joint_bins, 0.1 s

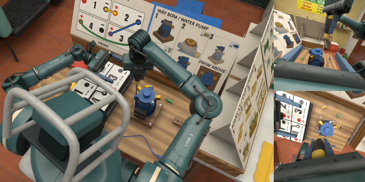R joints 102 10 -81 85 -80 102 -134, 438 19 312, 1 0 -100, 51 -86 0, 29. L joints 39 50 -43 92 -32 63 -86, 466 128 244, 0 -100 0, -100 0 0, 110. Torso joints 353. Base. Camera -98 -231 1163, 48 22 -85, 47 -88 3

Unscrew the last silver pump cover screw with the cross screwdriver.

128 127 128 126 128 129 127 0 128 128 128 128 128 128 128 255 128 128 128 128
